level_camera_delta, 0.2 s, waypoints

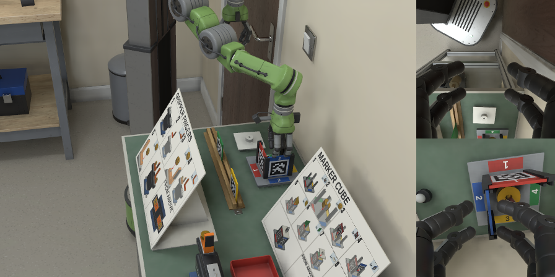R 243 1096 1400, 1 100 2, -11 -1 99, 26, tips 19 -21 146, 18 21 146, -18 21 146, -18 -21 147. L 114 984 1901, 0 100 0, 98 0 18, 49, tips 18 33 146, 18 -33 146, -18 -33 146, -18 33 146. Base. Camera 2025, 1 60 80, 100 -2 0

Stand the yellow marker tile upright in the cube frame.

R472496473500534500499t500500500i500500500m500501500r500499500 L500500501500499500499t500500500i500500500m500500500r500500500 B499500500
